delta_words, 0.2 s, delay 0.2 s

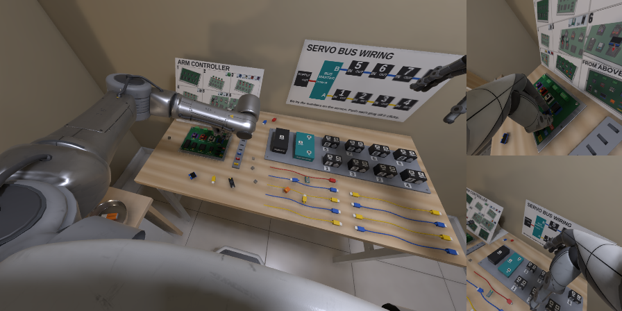R 484 259 349, -30 96 2, 8 0 100, 104, tips 9 -10 133, 25 112 135, 6 113 135, -11 113 131. L -45 573 516, -2 100 0, 90 2 -44, 4, tips 16 -34 134, 18 -61 135, 7 -49 68, -11 -47 60. Base. Head 14 54. Camera 648, 0 82 58, 100 0 0

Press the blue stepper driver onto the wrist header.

R right 0m500500500 L left 25 down 24 away 21 ccw 14 close 4t501487497i502511496m500500500r500501500 B500500500 E500500
